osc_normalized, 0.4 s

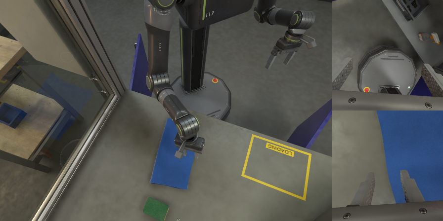R 526 -316 785, 24 -4 -97, -66 -74 -13, 40. L 305 236 853, 19 -26 -95, 3 -96 27, 110. Camera 739 -429 1666, -46 9 -88, 37 93 -9

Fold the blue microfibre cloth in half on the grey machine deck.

[0.458, -0.313, -0.028, -0.020, 0.204, 0.095, 0.27, 0.000, 0.000, 0.000, 0.000, 0.000, 0.000, -1.00]
